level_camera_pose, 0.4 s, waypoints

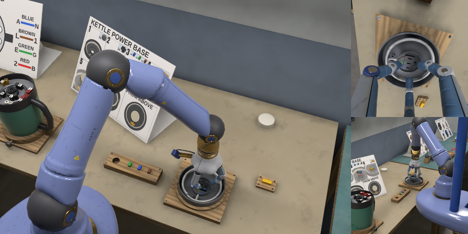R 98 1051 689, -1 100 3, 63 -2 78, 40, tips 0 -28 146, 24 14 146, -24 13 146. Base. Camera 1117, 1 74 67, 100 -1 0
R524763422499600503563498578040t500500500i500500500m500500500 B500500500

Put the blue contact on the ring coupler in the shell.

R521758423499600503571499571040i500500501m500500501
